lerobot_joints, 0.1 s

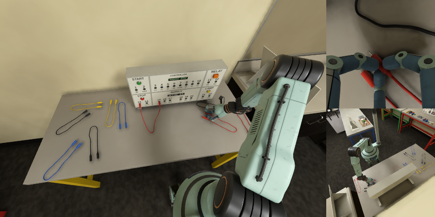R joints 37 56 101 69 41 31, 479 -195 11, 38 44 -81, -52 -62 -58, 10, tips 0 -12 131, 12 5 132, -13 5 132. Torso joints 320. Base. Head -9 54. Camera 40 199 762, 58 -9 -81, -15 -99 0
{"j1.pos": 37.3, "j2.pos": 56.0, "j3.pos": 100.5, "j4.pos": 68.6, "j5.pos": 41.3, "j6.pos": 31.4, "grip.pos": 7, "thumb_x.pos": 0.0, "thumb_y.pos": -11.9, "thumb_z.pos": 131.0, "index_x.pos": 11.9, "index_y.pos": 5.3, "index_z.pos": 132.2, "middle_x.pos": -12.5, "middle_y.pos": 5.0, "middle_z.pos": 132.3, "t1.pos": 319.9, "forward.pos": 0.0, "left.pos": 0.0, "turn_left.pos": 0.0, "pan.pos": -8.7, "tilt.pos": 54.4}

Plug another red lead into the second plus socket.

{"j1.pos": 37.4, "j2.pos": 54.6, "j3.pos": 101.3, "j4.pos": 67.8, "j5.pos": 41.6, "j6.pos": 32.4, "grip.pos": 0, "thumb_x.pos": 0.0, "thumb_y.pos": -11.6, "thumb_z.pos": 130.4, "index_x.pos": 7.0, "index_y.pos": 4.4, "index_z.pos": 129.2, "middle_x.pos": -8.1, "middle_y.pos": 4.4, "middle_z.pos": 129.9, "t1.pos": 320.0, "forward.pos": 0.0, "left.pos": -0.2, "turn_left.pos": 0.0, "pan.pos": -8.5, "tilt.pos": 54.3}
